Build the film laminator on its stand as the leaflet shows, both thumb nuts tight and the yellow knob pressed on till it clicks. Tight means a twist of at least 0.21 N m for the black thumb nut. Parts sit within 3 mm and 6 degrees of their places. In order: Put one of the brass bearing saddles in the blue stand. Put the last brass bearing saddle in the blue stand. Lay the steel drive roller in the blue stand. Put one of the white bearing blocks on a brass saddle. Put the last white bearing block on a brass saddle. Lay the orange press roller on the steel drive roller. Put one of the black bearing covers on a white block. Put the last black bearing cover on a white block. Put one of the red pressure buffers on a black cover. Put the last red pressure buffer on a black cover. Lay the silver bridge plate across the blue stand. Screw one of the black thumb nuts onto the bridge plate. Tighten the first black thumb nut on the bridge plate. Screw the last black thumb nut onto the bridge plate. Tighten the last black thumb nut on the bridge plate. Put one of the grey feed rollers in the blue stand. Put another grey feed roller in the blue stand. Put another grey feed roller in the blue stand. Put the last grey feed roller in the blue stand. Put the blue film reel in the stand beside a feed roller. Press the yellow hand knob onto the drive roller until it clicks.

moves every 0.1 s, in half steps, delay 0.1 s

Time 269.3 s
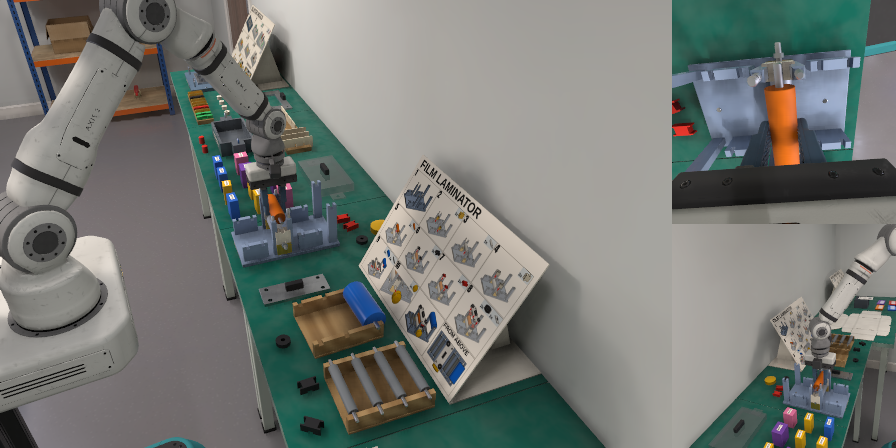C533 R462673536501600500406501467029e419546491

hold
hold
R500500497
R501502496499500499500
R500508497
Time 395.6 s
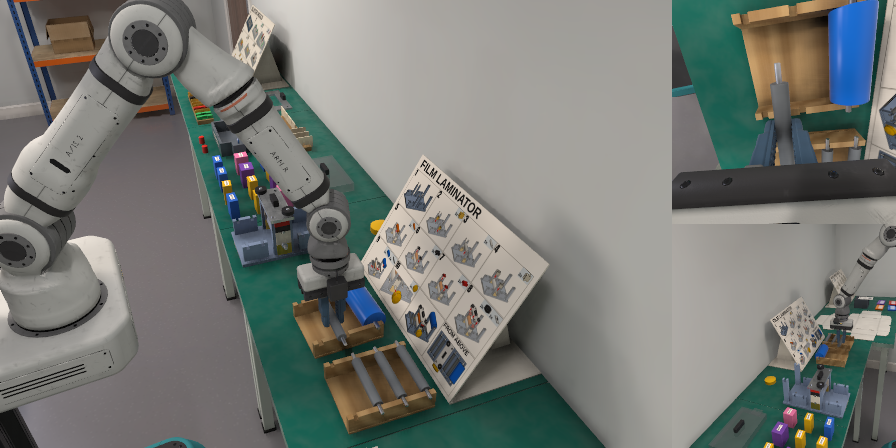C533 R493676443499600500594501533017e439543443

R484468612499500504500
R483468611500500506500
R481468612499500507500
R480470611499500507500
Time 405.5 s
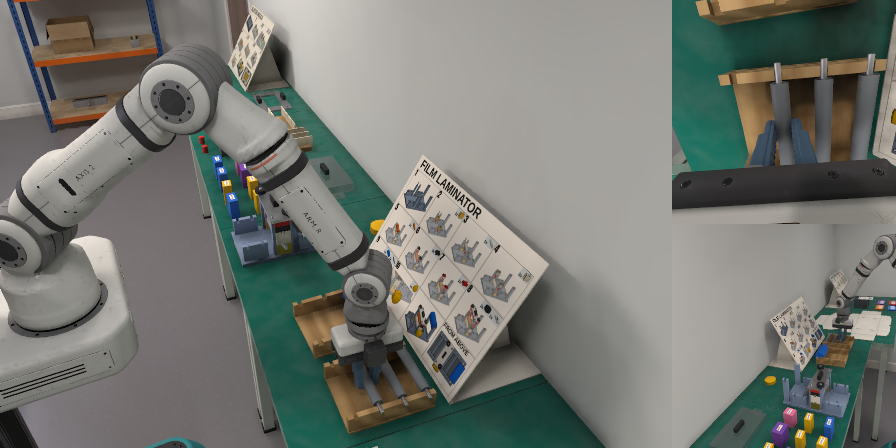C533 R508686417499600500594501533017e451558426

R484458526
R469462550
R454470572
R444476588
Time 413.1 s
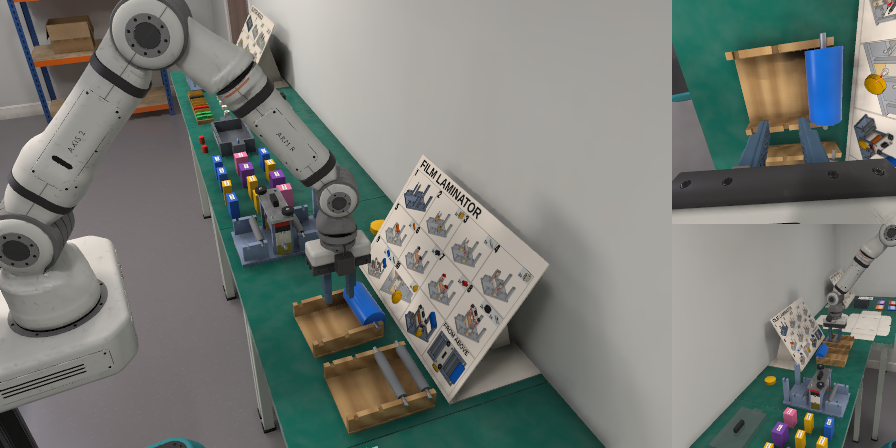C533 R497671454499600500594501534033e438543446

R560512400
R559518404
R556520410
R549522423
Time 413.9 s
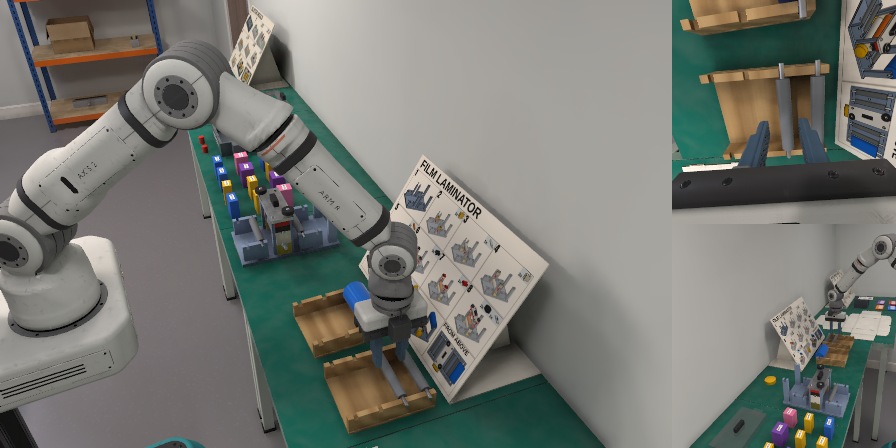C533 R518678420499600500594501534033e451557429

R503506497
hold
R500500500
hold
R500506503
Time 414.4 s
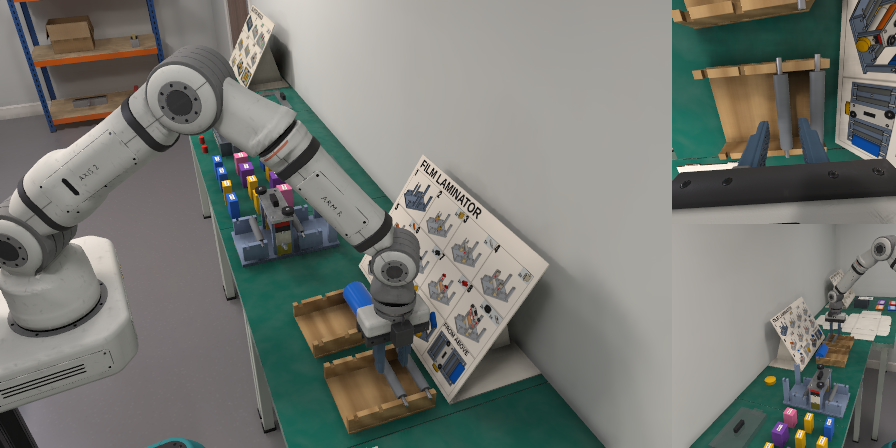C533 R519679419499600500594501534033e453559428

R497516506
R497528506500502500500
R499536504
R501534501
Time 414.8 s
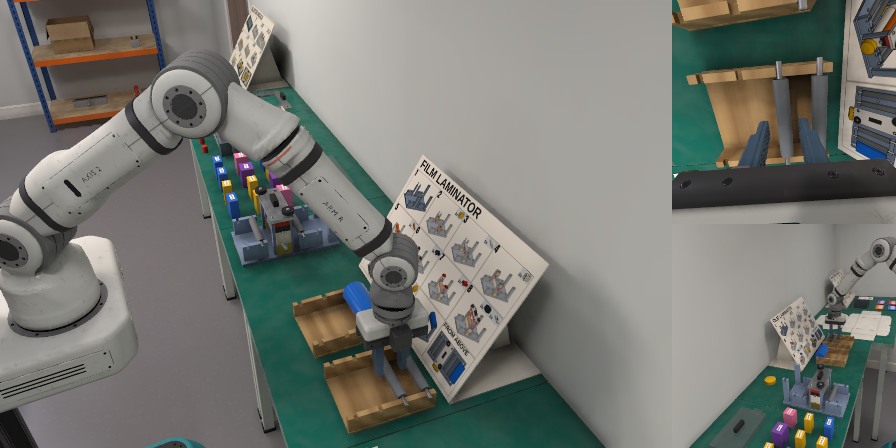C533 R518683420499600500594501533033e454560428

R501526501
R500514500
hold
hold
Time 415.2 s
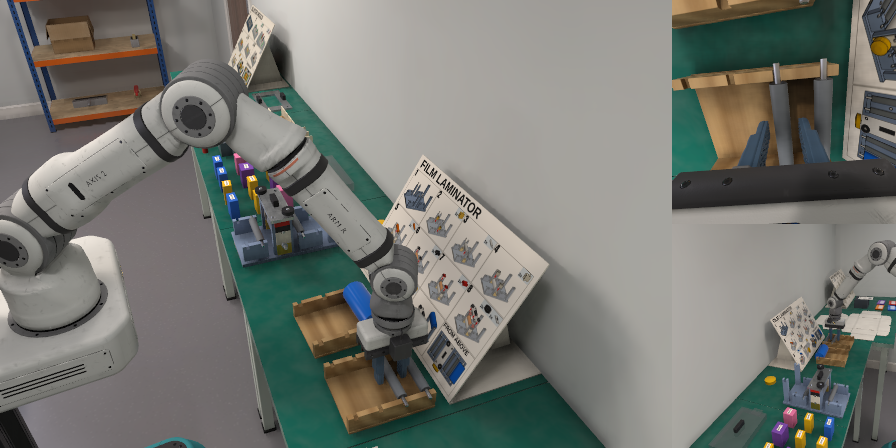C533 R519688420499600500594501533033e456564428

R500500500500500500477
hold
hold
hold
hold
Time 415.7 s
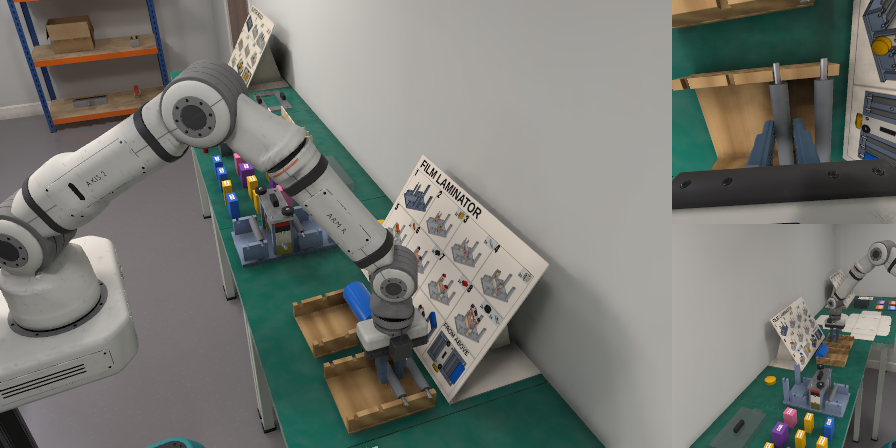C533 R519688420499600500594501533018e456564428

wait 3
R499482501
R497464503
R495446514
R488438530
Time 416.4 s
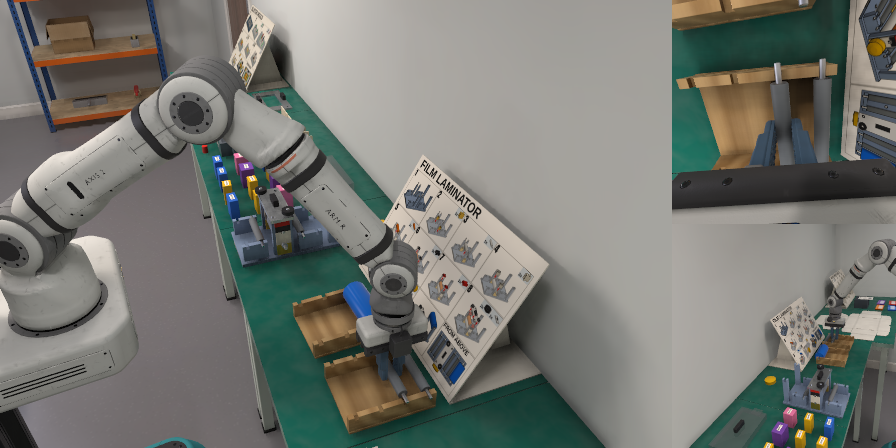C533 R518686420499600500594501533017e455561429

R477438556
R466444579
R460452597
R458458604
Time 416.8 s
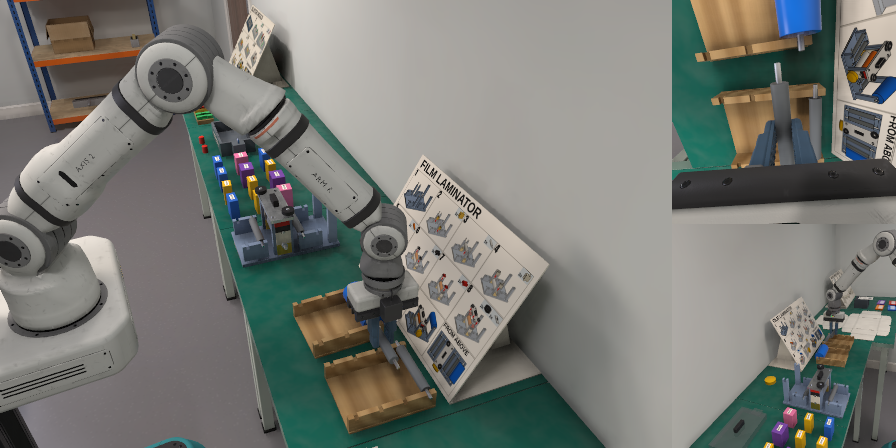C533 R514673431499600500594501533017e448552435

R459464607
R457468608
R457472611
R457474611
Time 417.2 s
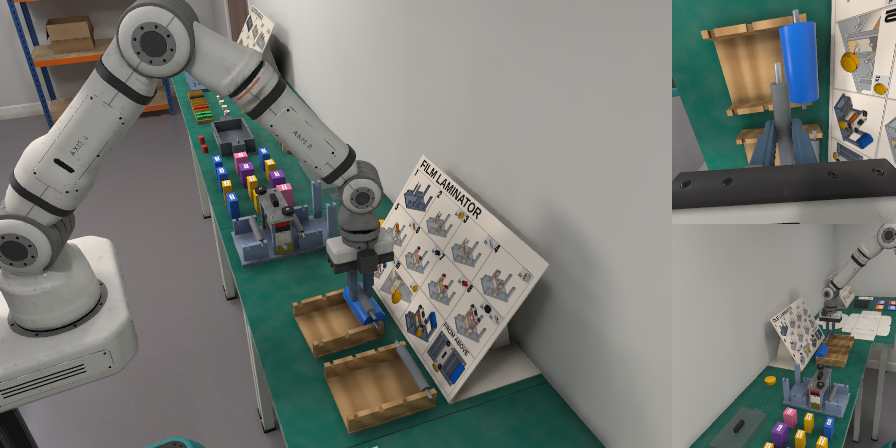C533 R507666449499600500594501533017e439544445

R459478610
R460482608
R461486610
R462488613
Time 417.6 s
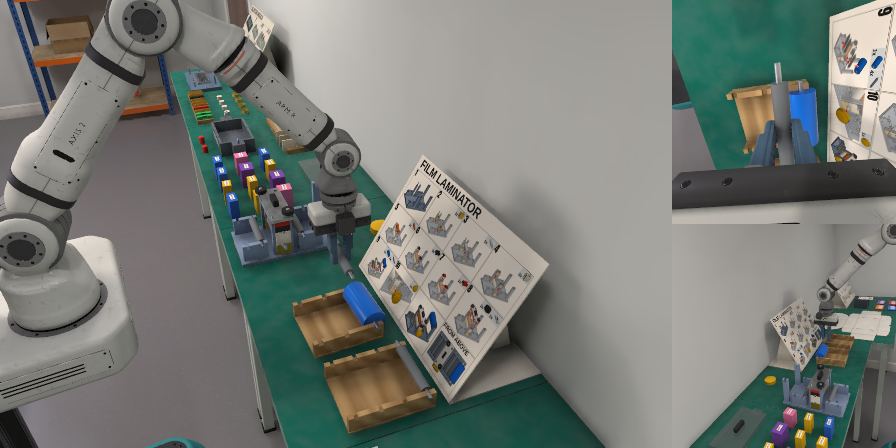C533 R497661475499600500594501533017e433540456

R462490613
R463492614
R466498614
R467502615
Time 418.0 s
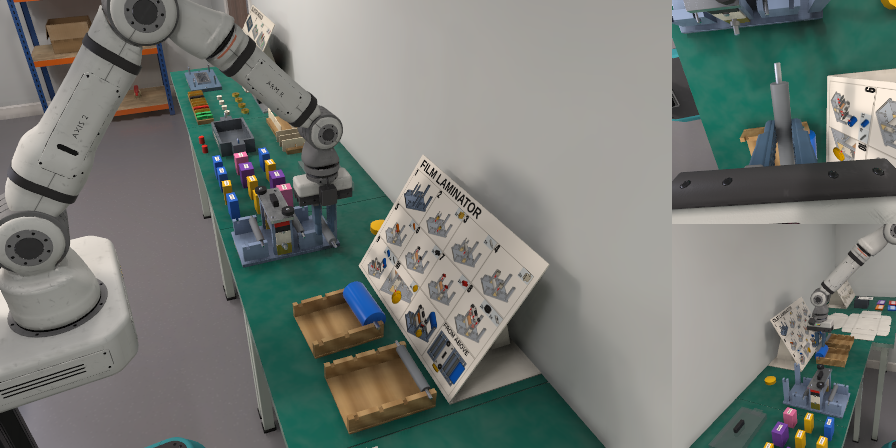C533 R490659495499600499594501533017e428540466

R469508614
R470514615
R476524615
R480534611
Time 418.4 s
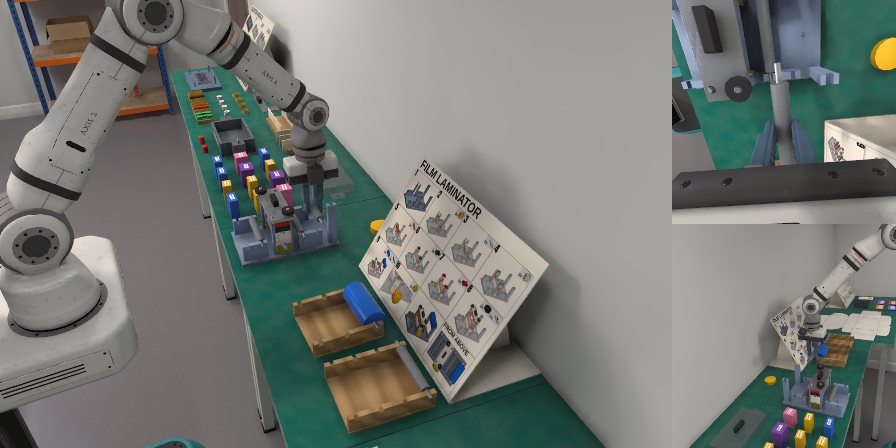C533 R483660518499600499594501533017e426543478

R485546599
R491558582
R495564551
R501562523
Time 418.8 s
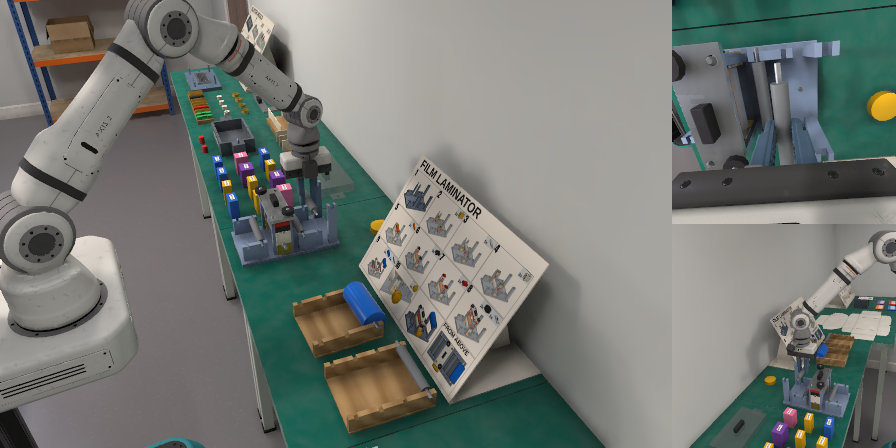C533 R478670542499600499594501533017e428553491

R502546504
R500530500
R500514500
hold
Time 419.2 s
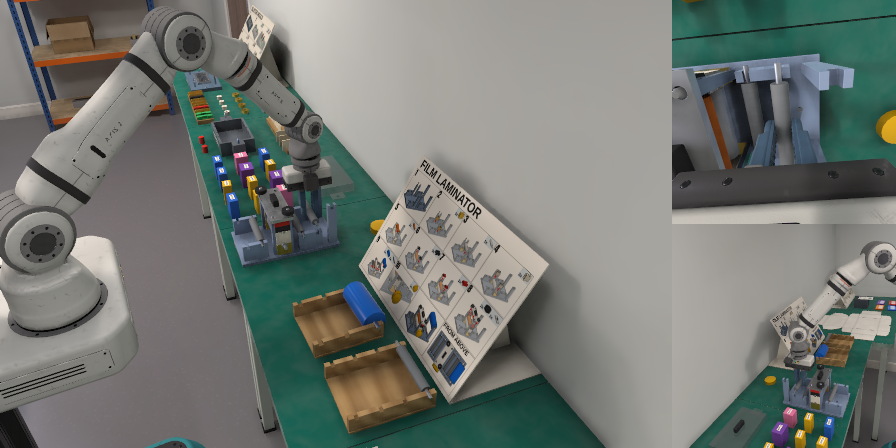C533 R478680545499600500594501533017e431559496

R501498499
hold
hold
hold
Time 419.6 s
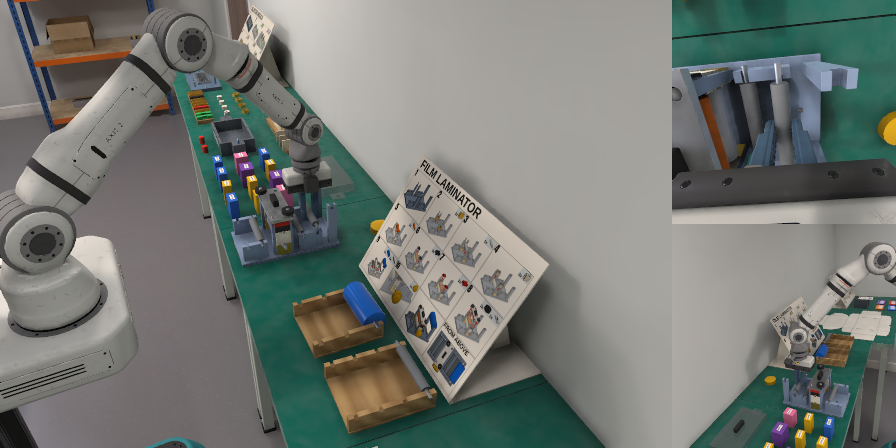C533 R478680544499600500594501533017e431560496

R500500500
R501502499500498500500
R500508500
R500514500
R500518500
R500518500
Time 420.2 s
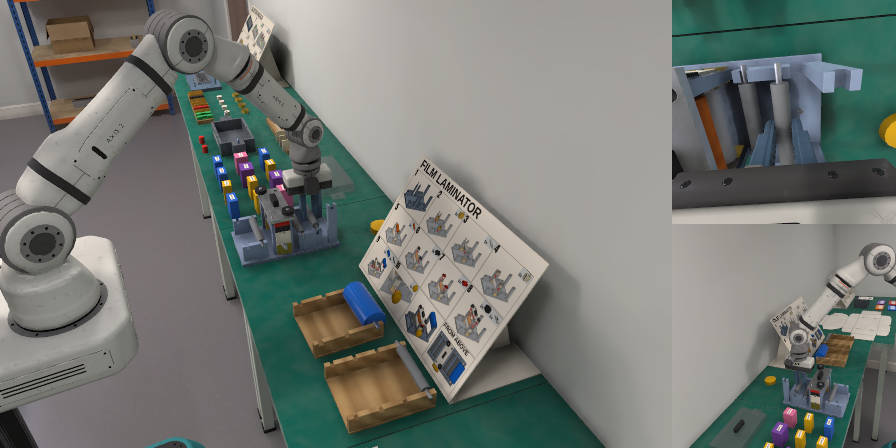C533 R479682544499600500594501534017e432561496

R500516500
R500510500
R500504500
hold
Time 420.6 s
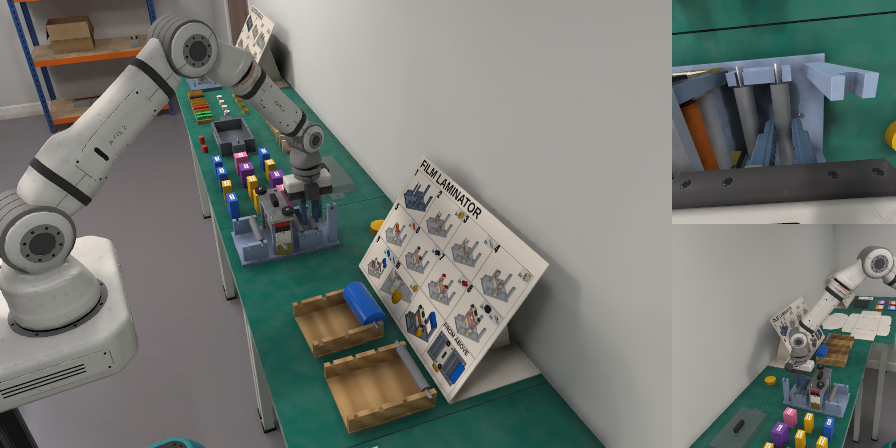C533 R479685544499600500594501534017e433563497

hold
R500500500500500500515
R500500500500500500508
hold
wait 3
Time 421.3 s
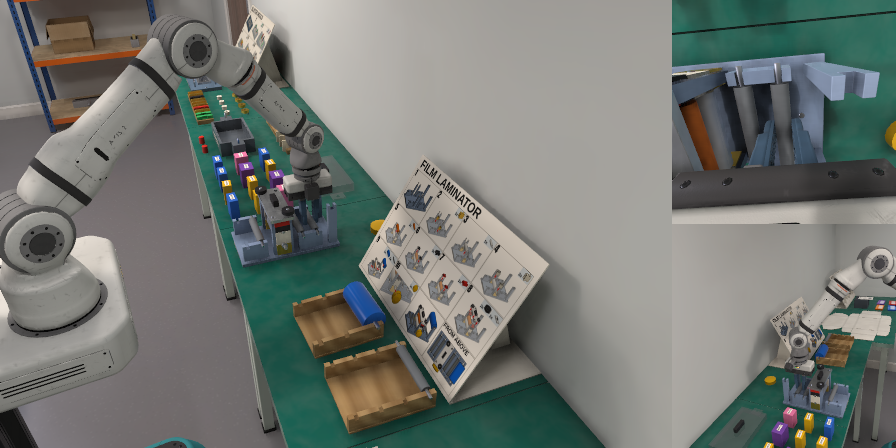C533 R479685544499600500594501534022e433563497

R500500500
hold
R500492500
R500476500
R499450499
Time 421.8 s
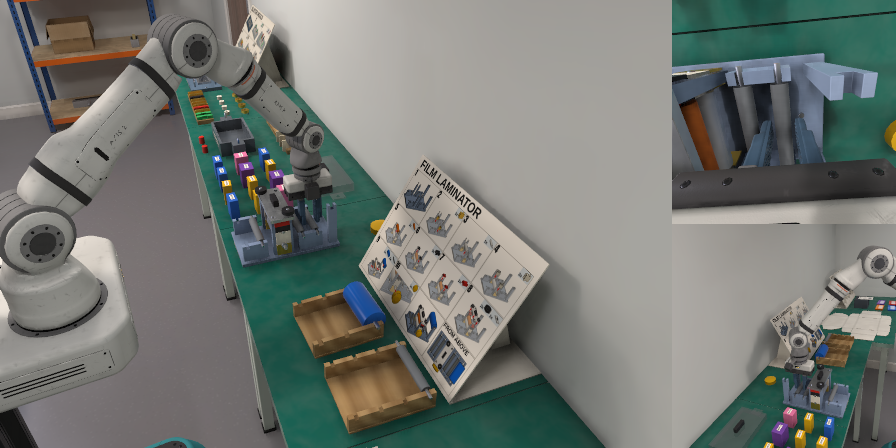C533 R479685544499600500594501534025e432563497

R497426494
R504412482
R515406464
R528418441500500500508
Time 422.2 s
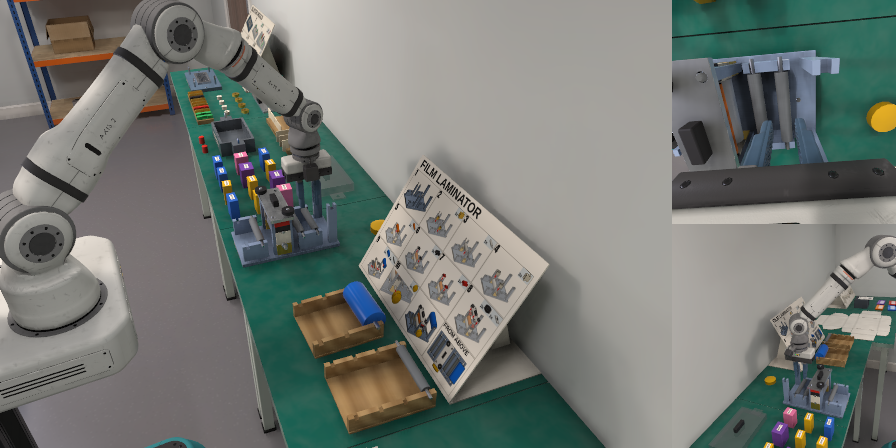C533 R479669542499600500594501534025e429555493

R542440421
R550468404
R554488397
R553502396
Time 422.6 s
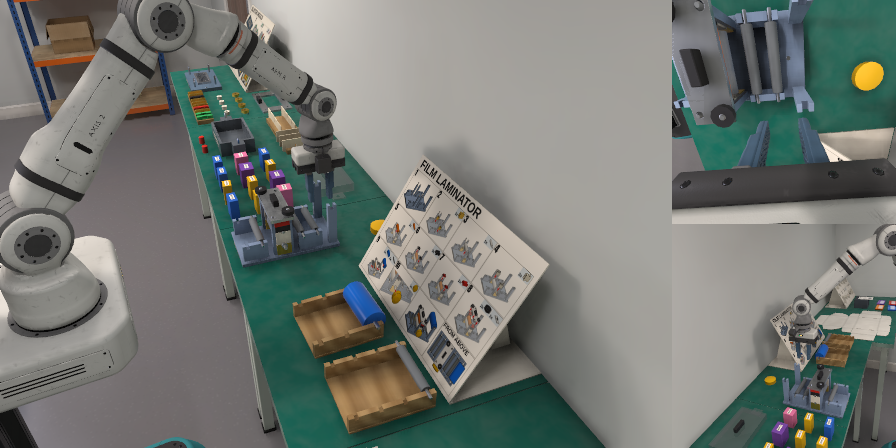C533 R488659526499600500594501534033e428547482

R550508396
R549512394
R549514394
R546516391
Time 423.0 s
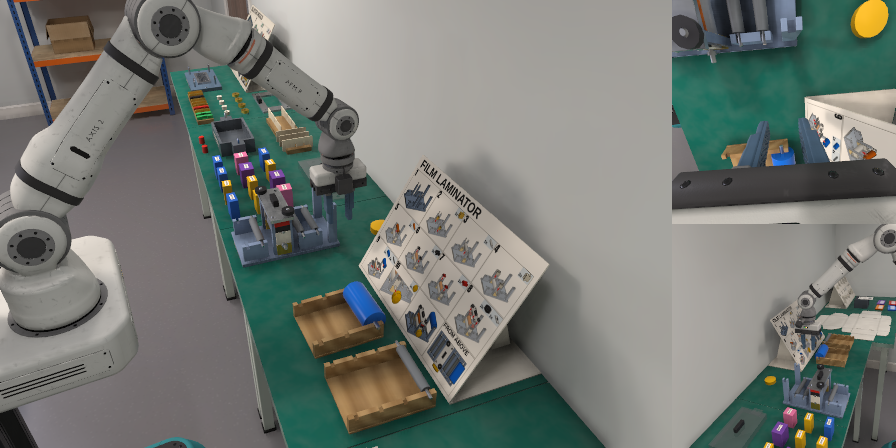C533 R499660504499600501594501534033e434546471

R546518391
R544520390
R543522392
R541520393
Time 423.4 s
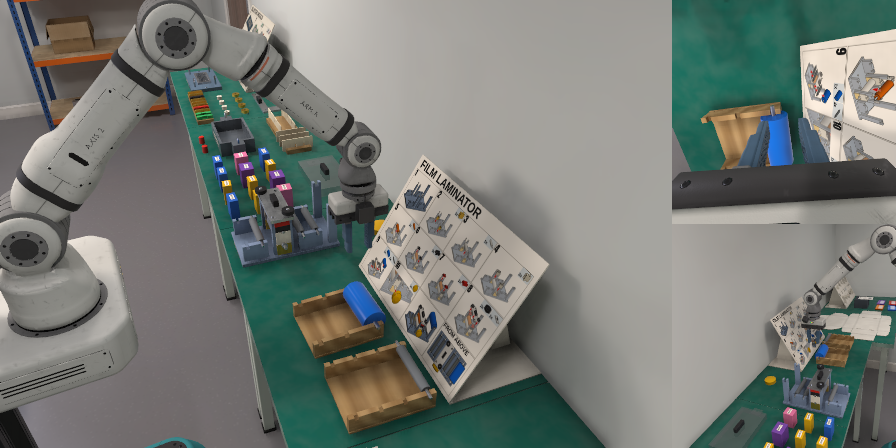C533 R508664482499600500594501534033e440548461

R543518392
R541518390
R539520390
R537520392
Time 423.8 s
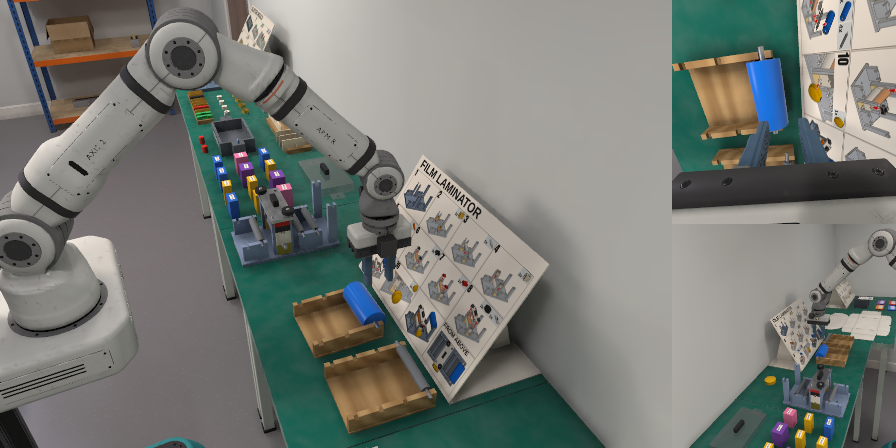C533 R517668460499600500594501534033e446551451

R536522390
R534522392
R533524396
R528524410
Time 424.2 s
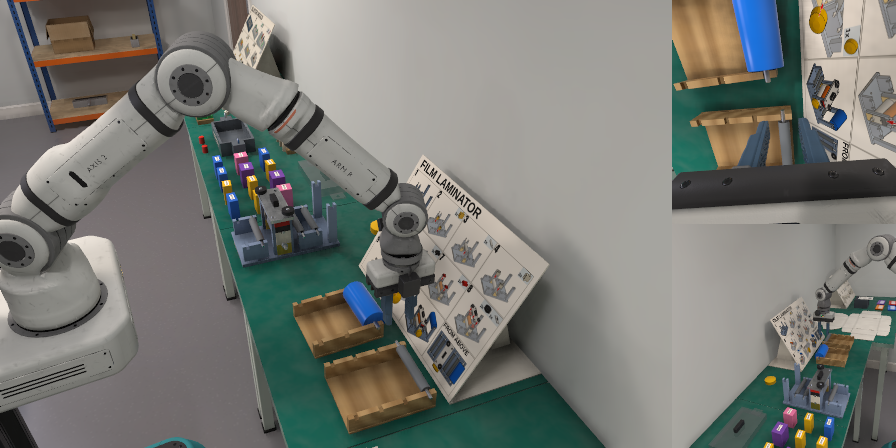C533 R524673438499600500594501534033e452557440

R521526429
R513522452
R506520473
R504512487
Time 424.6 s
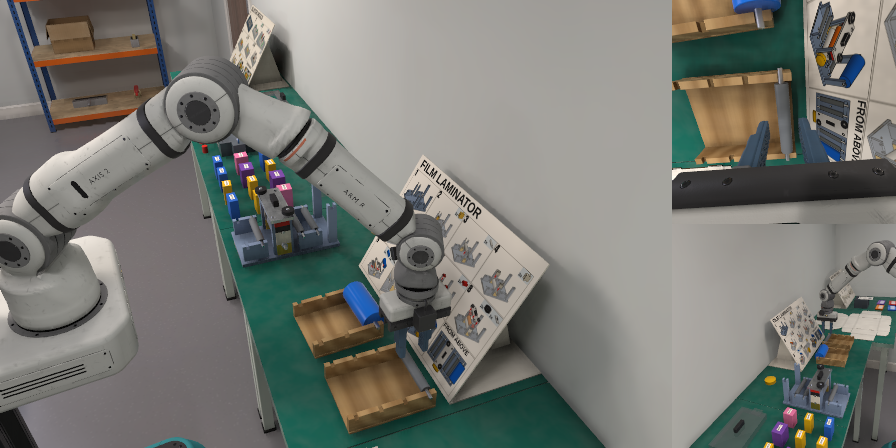C533 R528678426499600500594501534033e456563432

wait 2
R500500500
hold
R500506500
R500516500500502500500
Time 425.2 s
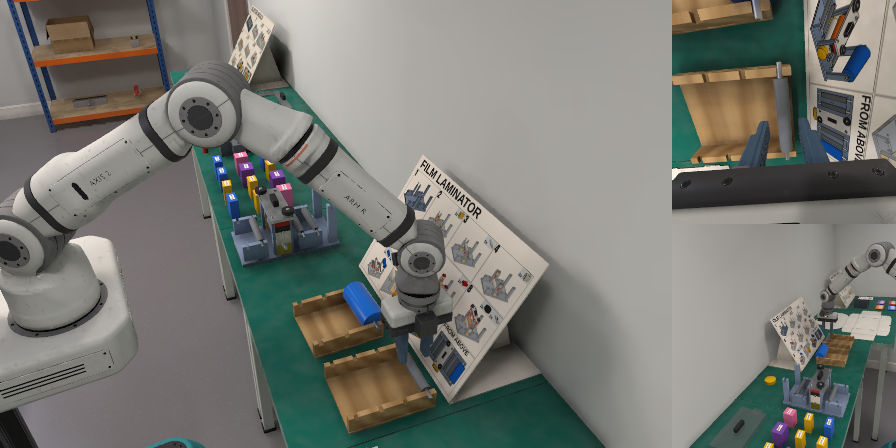C533 R529679424499600500594501534033e457565431

R499530499
R500538500
R499536499
R500524500
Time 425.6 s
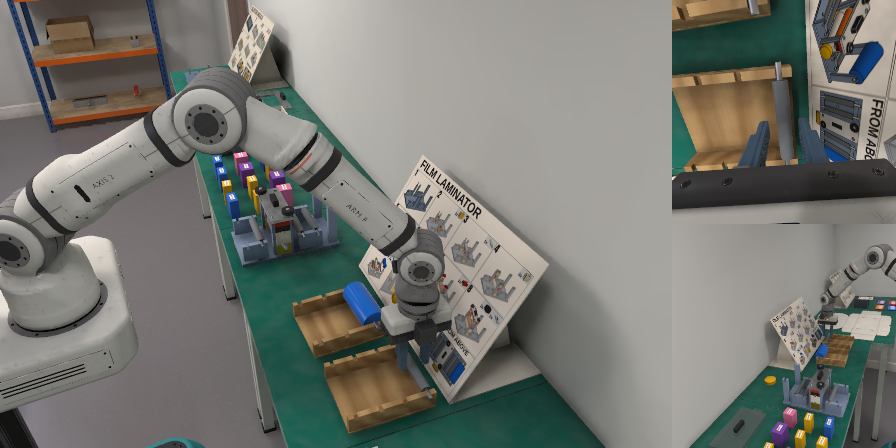C533 R529685424499600500594501533033e459568430

R500512500
hold
hold
R500500500500500500477
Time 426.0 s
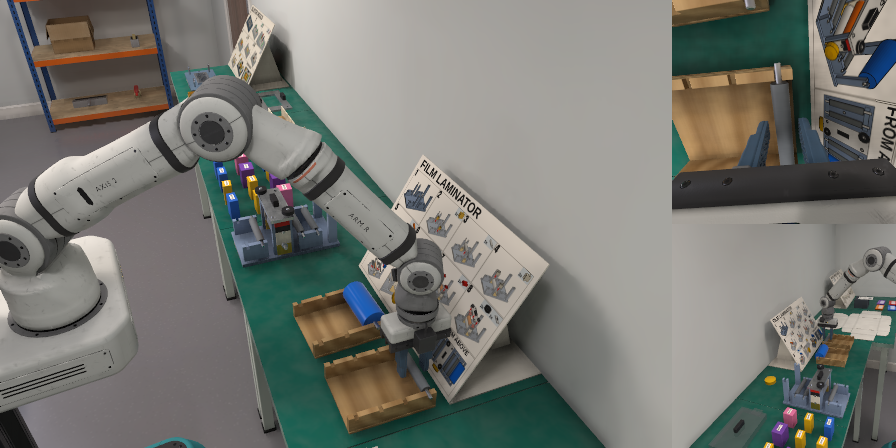C533 R529688424499600500594501533033e460570430

hold
hold
hold
hold
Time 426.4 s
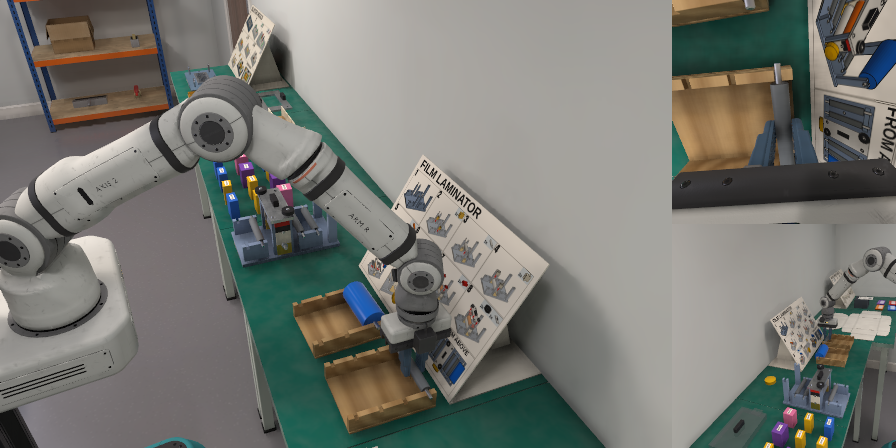C533 R529688424499600500594501533018e460570430

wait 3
R500482500
R499466501
R490452510
R479452522
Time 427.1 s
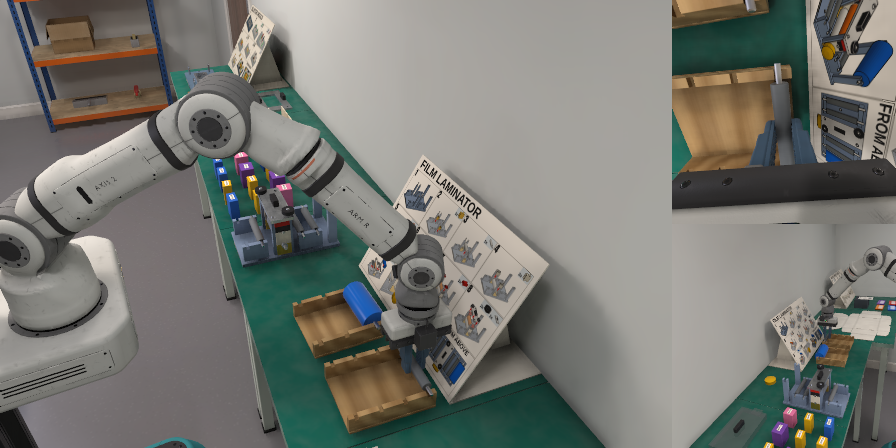C533 R529686424499600500594501533017e459568431

R463456545
R443464565
R430472579
R423480584
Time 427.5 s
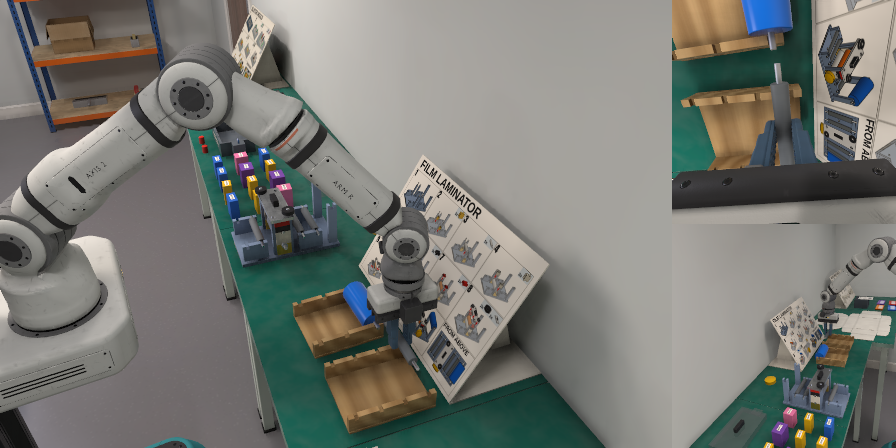C533 R522676432499600500594501533017e453558435

R417484584
R416488583
R414490581
R416492580
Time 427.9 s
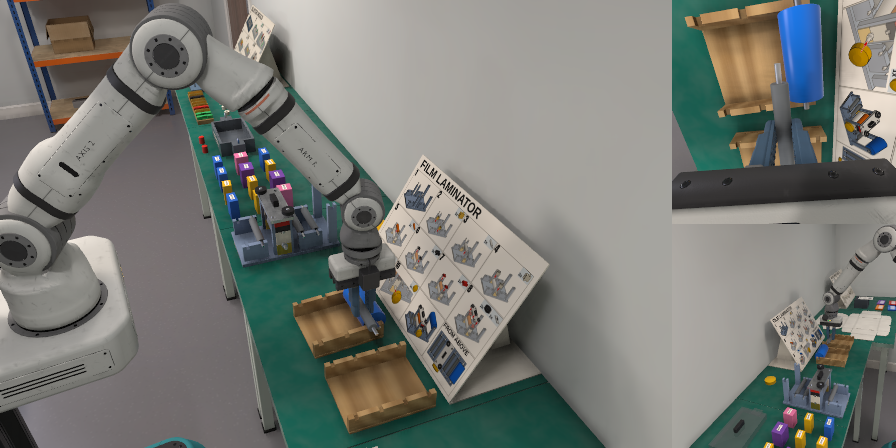C533 R505673449500600500594500533017e443547444

R416492580
R417494581
R417496581
R417496581
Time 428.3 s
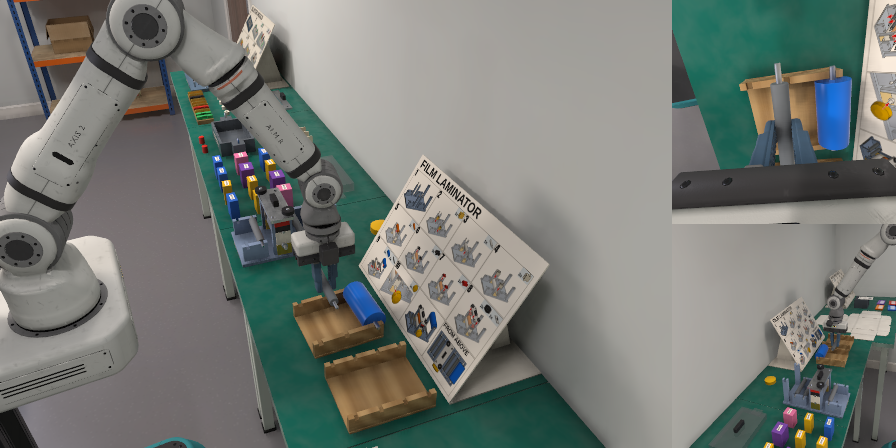C533 R490672463500600500594501533017e434540453

R418496582
R420496584
R420496587
R423496589
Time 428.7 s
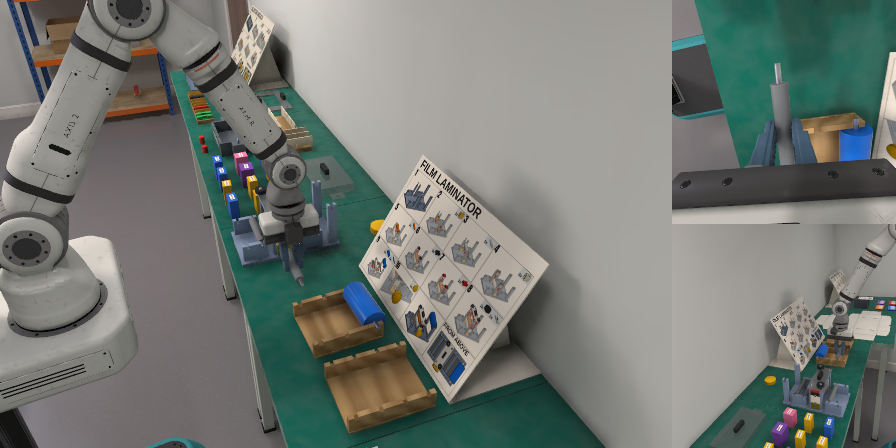C533 R473671480500600500594501533017e425536461

R424496591
R429496592
R433498596
R436500599
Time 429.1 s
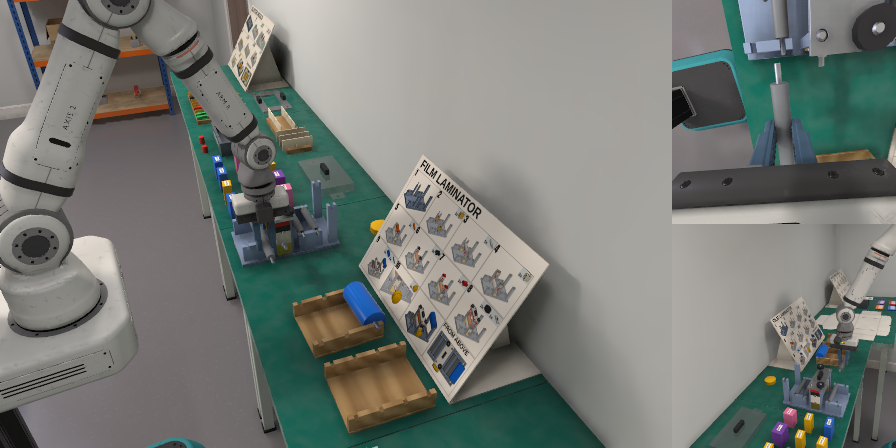C533 R457671498500600500594501533017e416534470

R441502602
R447504599
R458510587
R468520571
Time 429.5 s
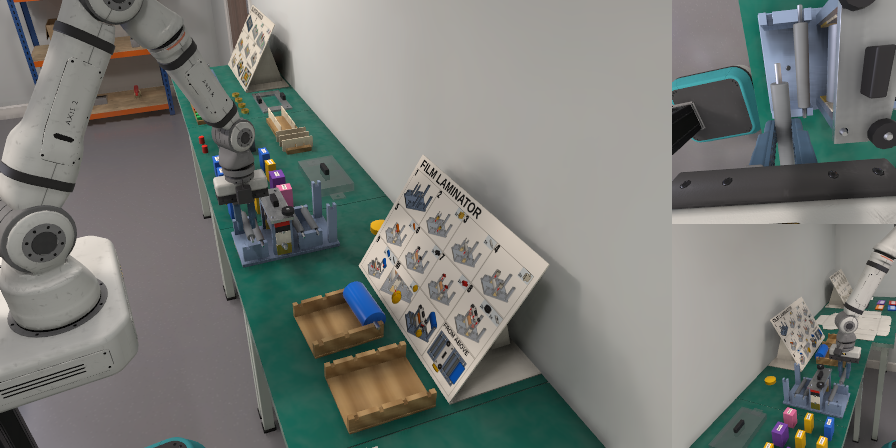C533 R443671520499600500594501533017e410536481

R481532546
R492542523
R499538507
R500526503
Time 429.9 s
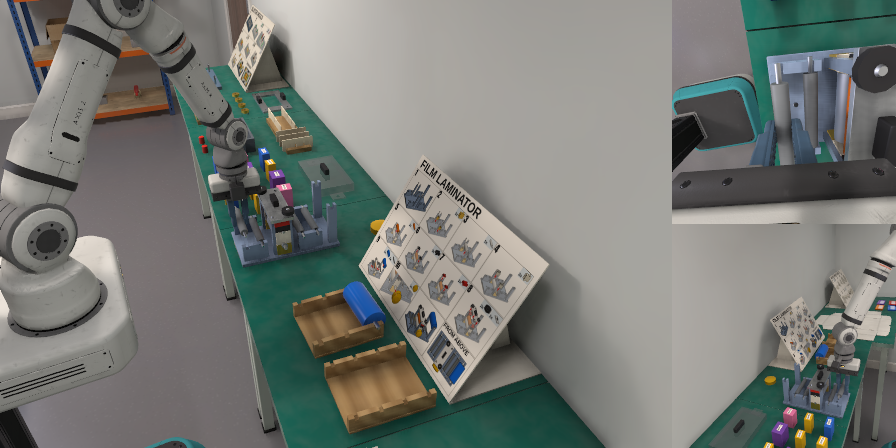C533 R438677530499600500594501533017e410540489

hold
R500502500
hold
hold
R500502500
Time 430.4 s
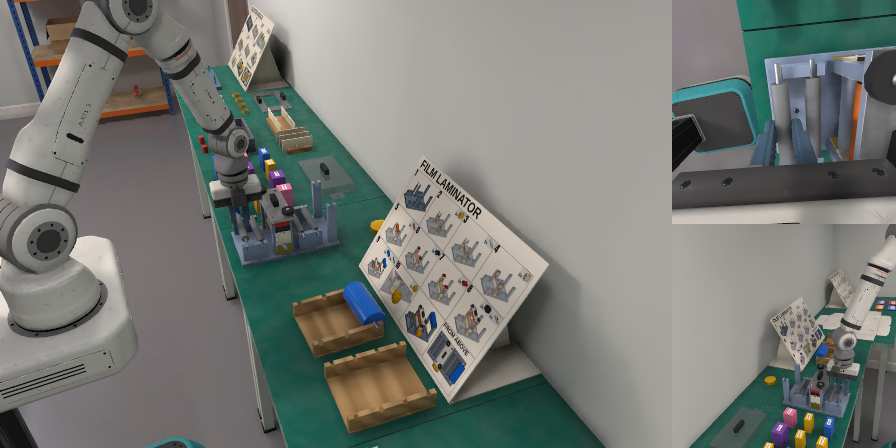C533 R438680530499600500594501533017e411543492

R501504499
R501508499500498500500
R500512500
R497516500
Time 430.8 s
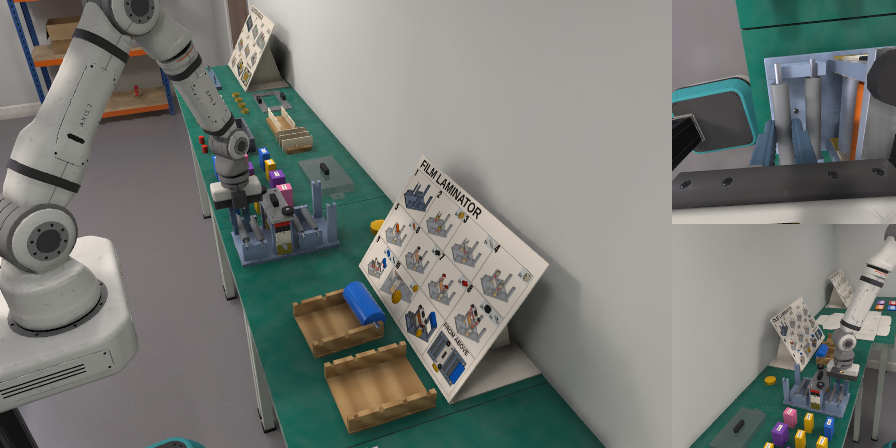C533 R438682530499600500594501534017e412543492

R499518501
R500514500
R500510497
hold
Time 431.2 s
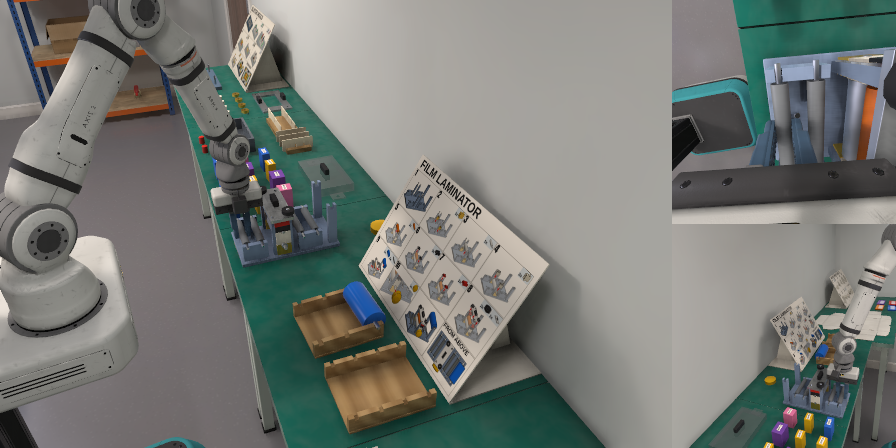C533 R438685530499600500594501534017e413545494

hold
hold
R500502500500500500514
R500502500500500500508
hold
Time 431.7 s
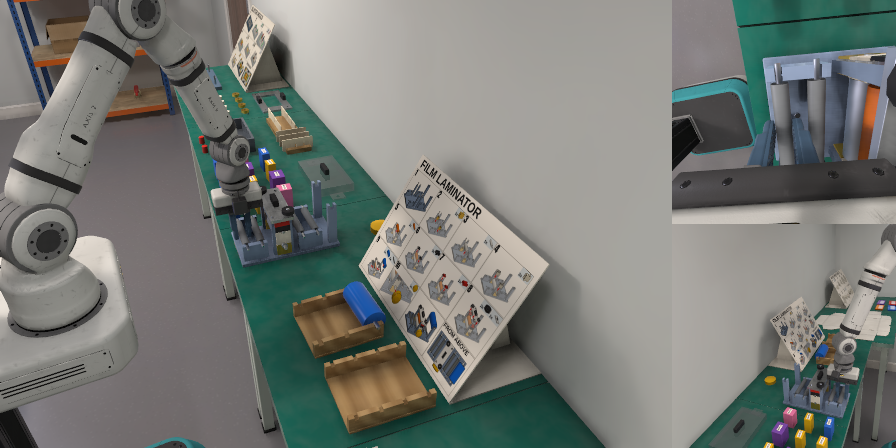C533 R438685530499600500594501534024e413545494

hold
hold
hold
R500496500
R500482500
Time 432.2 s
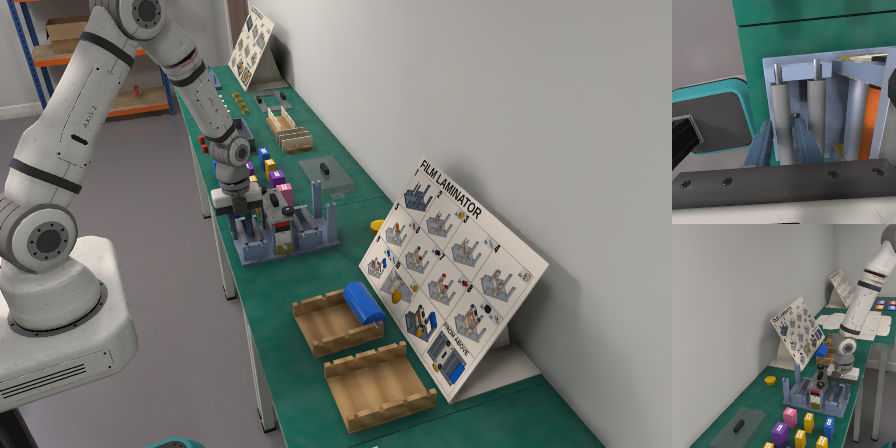C533 R438685530499600500594501534025e414546494

R499466499
R498454493
R498450482
R502464455
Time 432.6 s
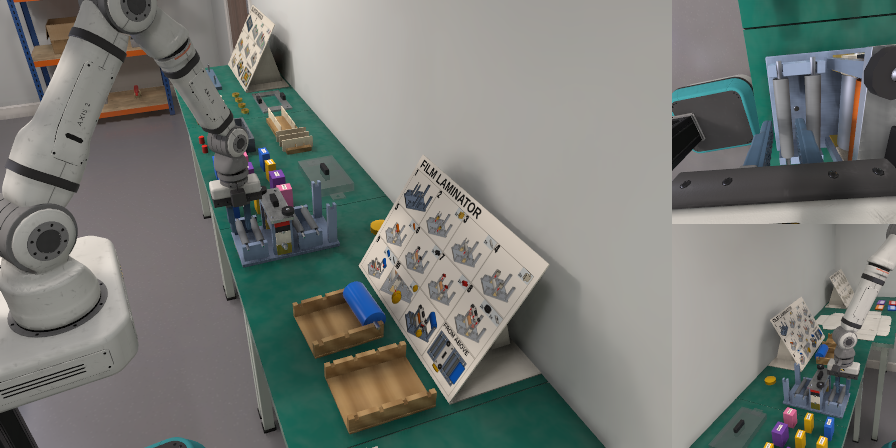C533 R438680530499600500594501534025e411542491

R507482426499500501540
R522500405
R537508397
R557512400
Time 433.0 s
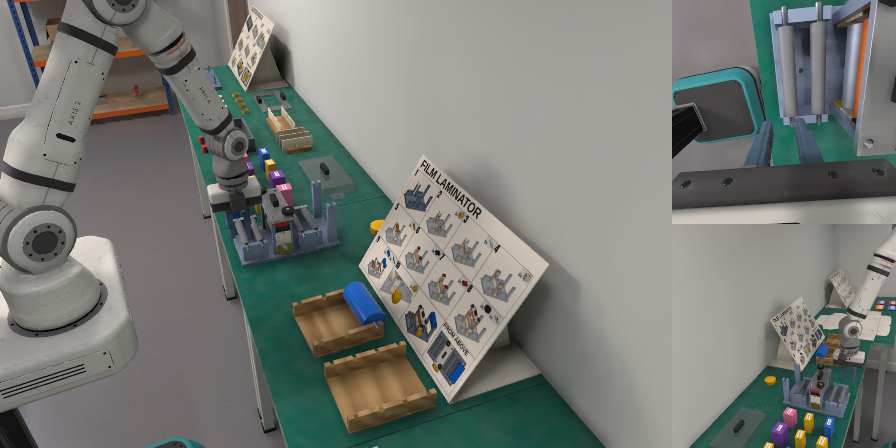C533 R441675514499600500594501534029e411537482

R574512408500498500500
R590508420
R597504430
R603498438499498499500
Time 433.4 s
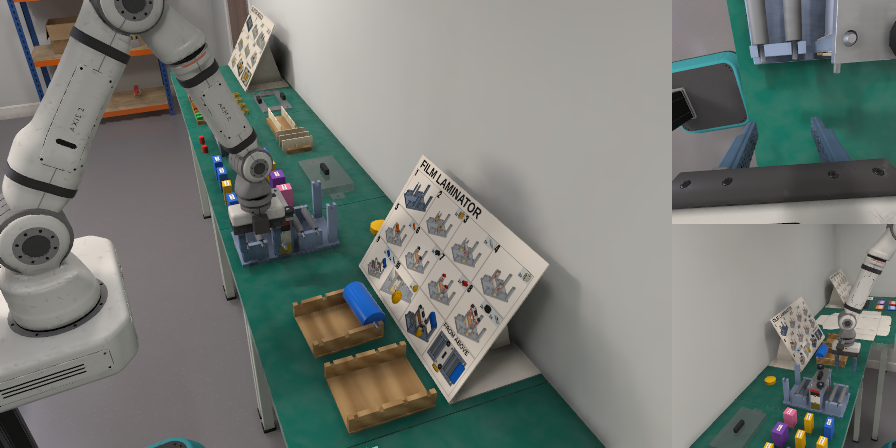C533 R457677496498600501594502534064e421537472

R606494444
R608490445499496499500
R608488448
R606484447
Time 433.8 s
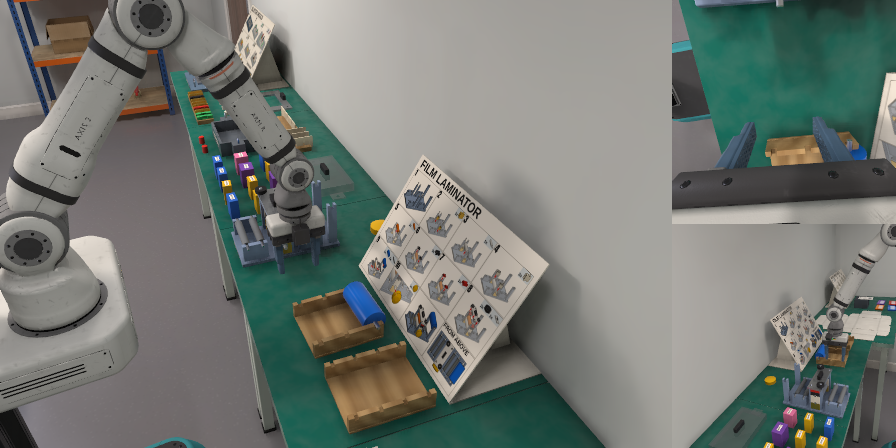C533 R478676485498600500593502536065e430541465

R605482445
R599484443499498499500
R592488441
R574498446
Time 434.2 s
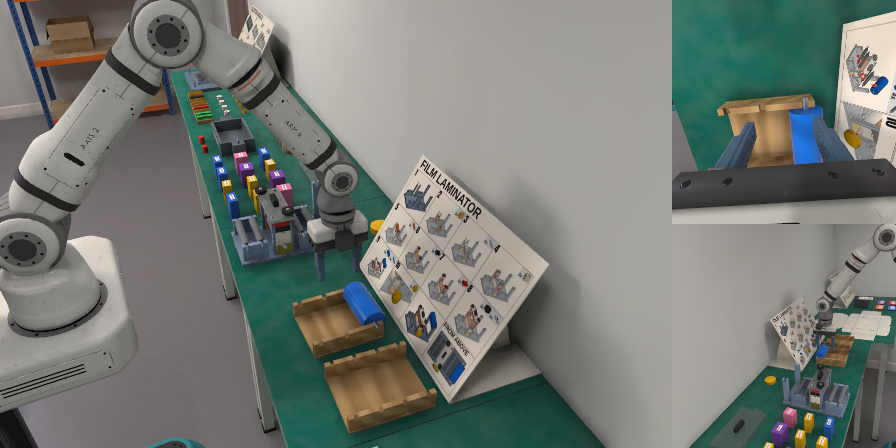C533 R499673474498600500593502537065e439546458

R554506455
R532512472501498499500
R515516487
hold
